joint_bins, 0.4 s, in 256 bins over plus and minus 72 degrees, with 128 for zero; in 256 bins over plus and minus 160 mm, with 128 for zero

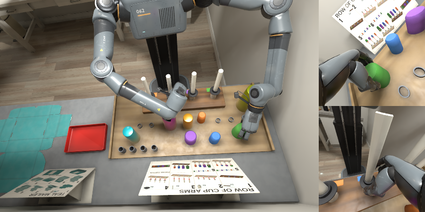R joints 72 26 -86 70 -61 89 101, 381 23 134, -24 -36 -90, -77 63 -5, 31, tips 17 14 124, 26 79 125, 6 44 75, -13 41 66. L joints 66 76 -104 78 -48 13 144, 613 344 78, 2 1 -100, -94 34 -2, 55, tips 16 -10 124, 27 -82 125, 6 -81 124, -13 -40 60. Torso joints 698. Base. Camera 848 23 948, -44 -9 -89, 9 99 -14

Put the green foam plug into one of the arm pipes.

137 128 134 128 134 134 135 82 128 128 128 128 128 128 128 128 128 128 128 128 138 138 131 135 127 144 123 107 128 127 128 128 128 128 128 128 128 128 127 126 128 128 128 128
